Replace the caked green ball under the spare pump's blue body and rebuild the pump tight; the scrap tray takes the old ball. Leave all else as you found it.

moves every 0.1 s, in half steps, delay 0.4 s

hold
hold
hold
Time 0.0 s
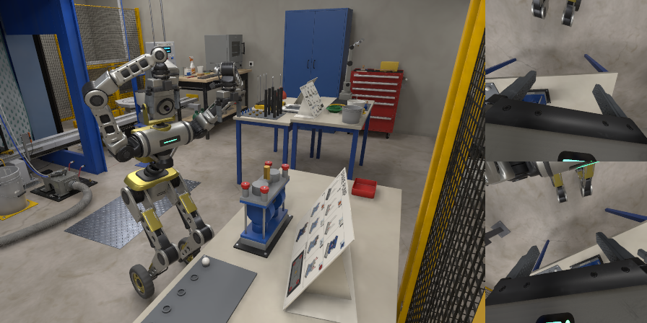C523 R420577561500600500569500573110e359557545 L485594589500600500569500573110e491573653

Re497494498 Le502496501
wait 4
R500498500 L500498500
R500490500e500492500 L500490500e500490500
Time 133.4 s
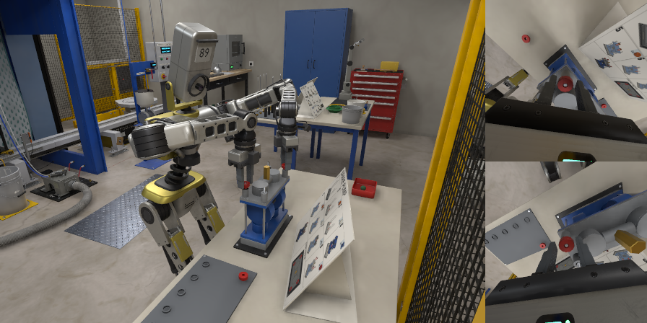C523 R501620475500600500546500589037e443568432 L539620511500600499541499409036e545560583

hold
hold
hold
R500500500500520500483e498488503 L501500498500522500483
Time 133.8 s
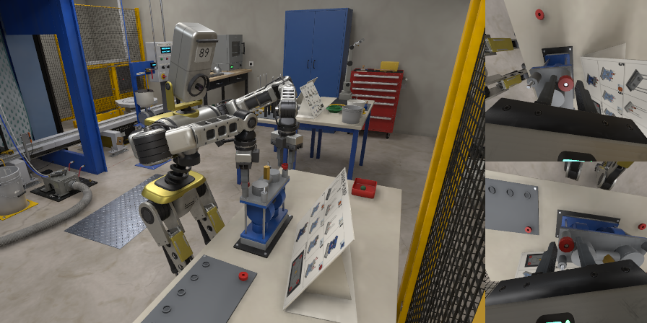C523 R501620475500600501509499600037e443570432 L539620512500600500573500431036e545559583

R499500502500546500500 L499500497500548500500
R500500500500576500500 L498500499500578500500
R500500500500598500500 L499500497500602500500e506512499
R500500500500610500500 L501500498500614500500
R500500500500612500490e496480507 L501500498500616500500
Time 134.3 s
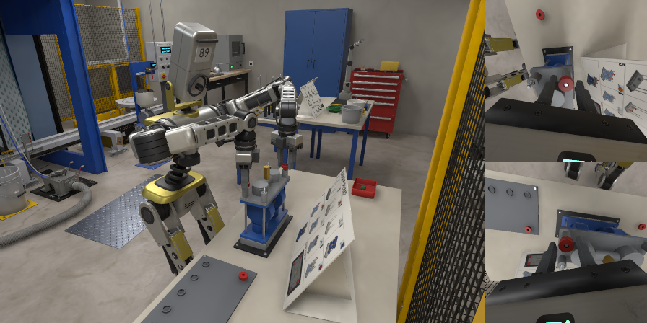C523 R501620475500600501514499599028e443569432 L539621511500600500568500427028e545559583

R500500500500612500500 L501500498500616500500
R500500500500614500500 L501500498500618500500
R500500500500614500500e498482506 L501500498500618500500
R500500500500612500500 L501500498500616500500
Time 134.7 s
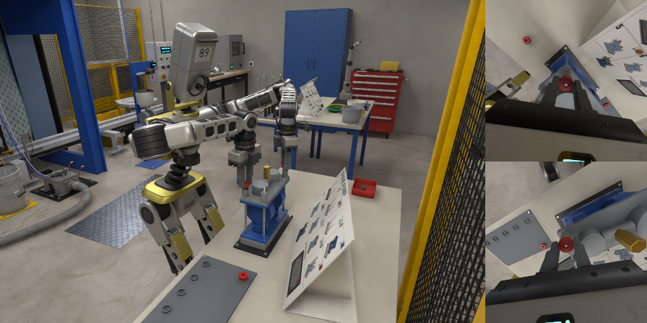C523 R501620475501600500573499569027e442566433 L539621512500600500506500400027e546562583

R500502500500612500500e496476509 L501500498499616502500e504512501
R500502500500612500500 L501500498499618502500
R500500500500612500500 L501498498500618500500
R500500500500612500500e496478509 L501498498500616500500
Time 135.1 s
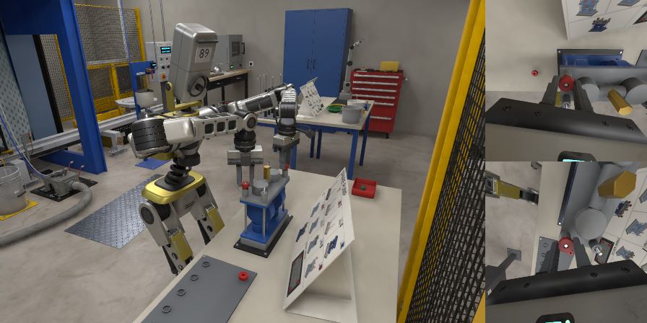C523 R501620475500600500598500482027e442561434 L539621512500600501421500438027e548567583

R501500498500612500500 L501498498499616502500
R501500498500614500500 L499498497499616502500
R499500497500614500500e494474513 L499498497499616502500e503510499
R499500497500612500500 L499498497499616502500
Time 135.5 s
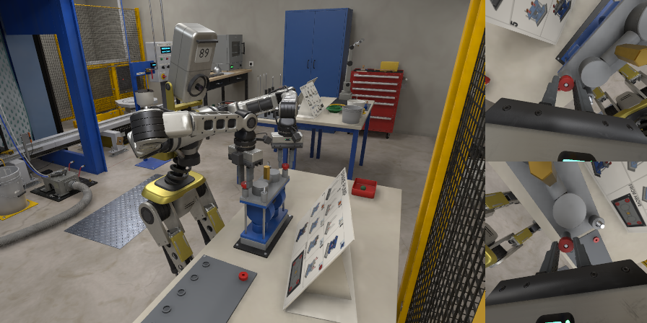C523 R501620475500600500562500421027e441558436 L539621512500600501400500510027e549570583

R498500499500612500500 L499500497499616502500
R498500499500612500500e495472518 L501500498500616500500
R500500500500612500500 L500500500500616500500
R500500500500612500500 L500500500500616500500
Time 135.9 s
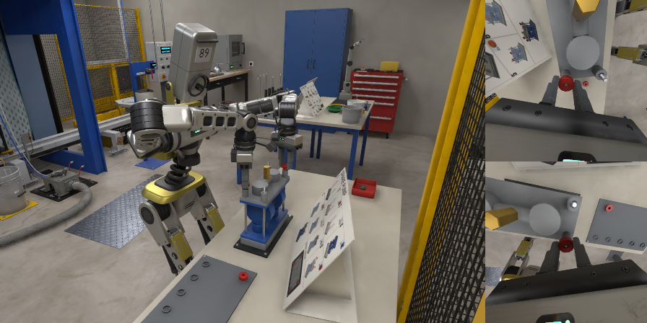C523 R501620475500600500483500401027e440553438 L539621512501600500442500581027e549573582

R500500500500614500500 L500500500500616500500e501506498
R501500498500608500500 L501500498500612500500
R501500498500586500500 L500500500500590500500
R499500497500560500500 L498498499500564500500
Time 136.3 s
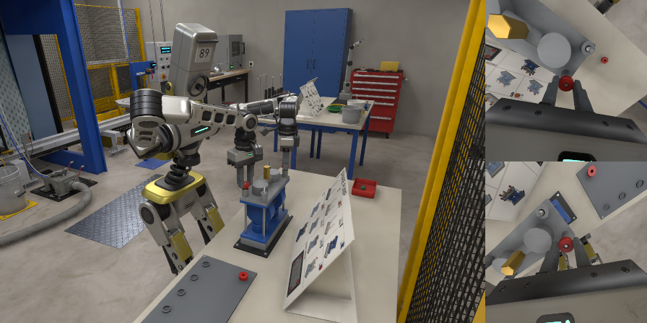C523 R501620475500600500416500446027e440547442 L539621511500600500524500597027e550576582

R499500497500532500500e498486513 L498498499500534500500
L500498500500512500500
R501500498498502499500
hold
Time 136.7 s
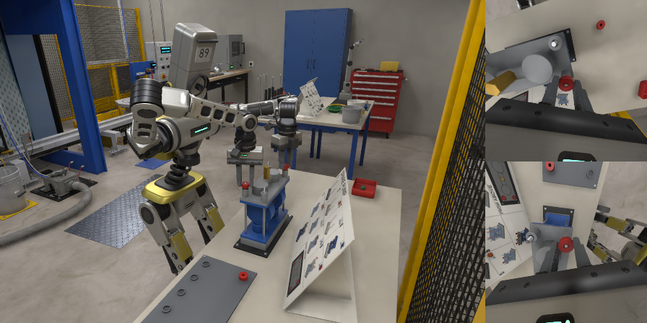C523 R501620475500600500402500519027e439542446 L539621511500600500585500552027e550577582

hold
hold
hold
hold
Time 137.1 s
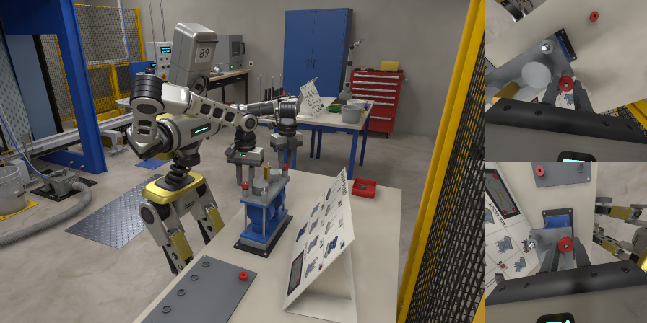C523 R501620475500600500406500533027e439540448 L539621511500600500592500538027e550578582

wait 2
R499500497500478500515 L501498498500478500514
R501500498500452500510 L501498498500452500509
R500500500500422500500 L500500500500422500500
R500500500498400499500 L499500502500398500500e498486503
R500500500500390500500 L499500502500386500500
R500502500500388500500 L500500500500384500500
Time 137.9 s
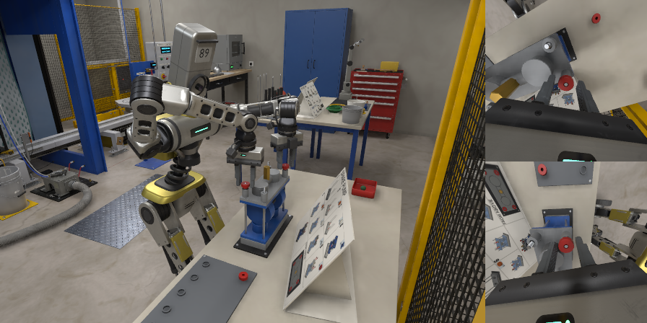C523 R501620475499600500403499523042e439541448 L539620511500600500587500549040e550578582

R500502500500388500500 L500500500500384500500
R499500502500388500500e501524484 L500500500500384500500e497486501
R499498502500388500500 L500500500499384502500
R498500499500388500500 L501500498499384502500
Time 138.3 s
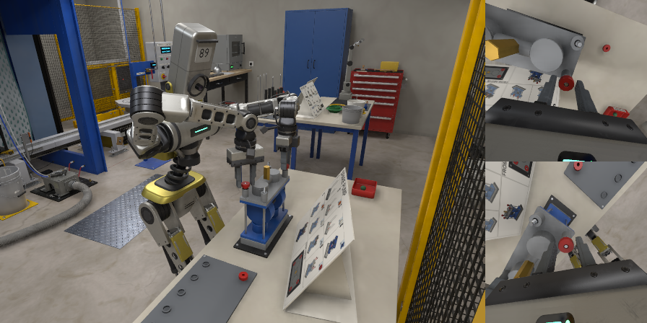C523 R501620475499600500412499452037e440546443 L539620511501600500531500595036e550575582

R498502499500388500500e500522486 L500502500500384500500
R500502500500386500500 L498500499500384500500
R500500500500386500500 L498498499500384500500e494480501
R501500498500388500500 L500500500500384500500
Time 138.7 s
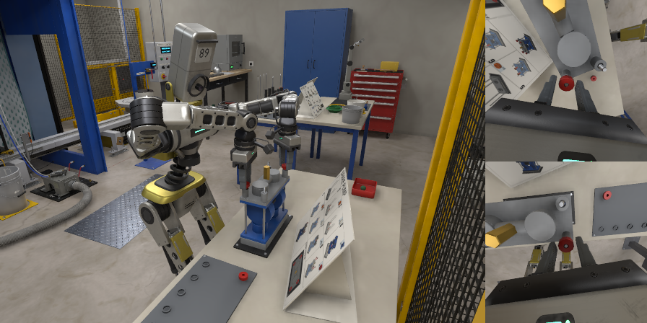C523 R501620475500600499476499403037e440552439 L539620511500600500448500586036e550573582

R503500499500388500500e506522492 L500500500500384500500
R502500501500388500500 L500500500500384500500
R502500501500388500500e504516493 L502500501500384500500
R501502498500388500500 L500500500500384500500
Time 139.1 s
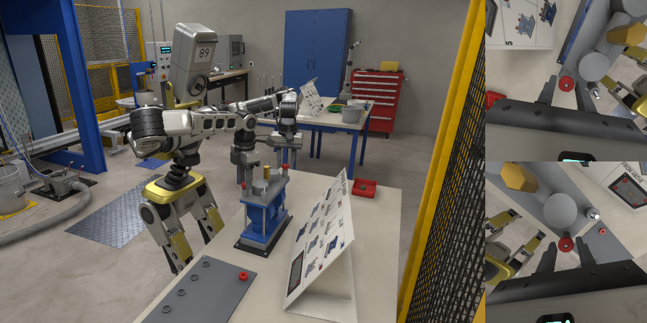C523 R501620475500600500557499417037e441557436 L539620511500600500401500517036e549570583

R500500500500388500500 L500500500500384500500
R500500500499388502500e503518495 L500500500500384500500
R500500500499388502500 L500498500500384500500e492478502
R500500500500386500500 L502498501500384500500
